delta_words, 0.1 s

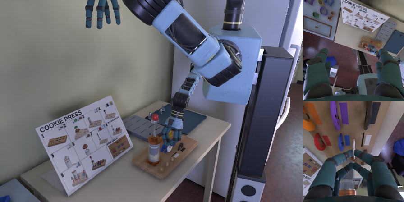R 101 654 952, -24 91 -33, 80 0 -60, 0, tips 18 -6 130, 19 7 130, -19 4 130, -19 -5 130. L -150 80 789, 0 100 0, 30 0 95, 112, tips 19 66 131, 19 -66 131, -19 -66 131, -19 66 131. Base. Camera 745, 1 41 91, 100 -2 0

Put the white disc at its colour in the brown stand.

R right 16 up 5 near 13 tipaway 0t500519489i503470480m500473480r500529480 L right 0 tipaway 0 B500500500
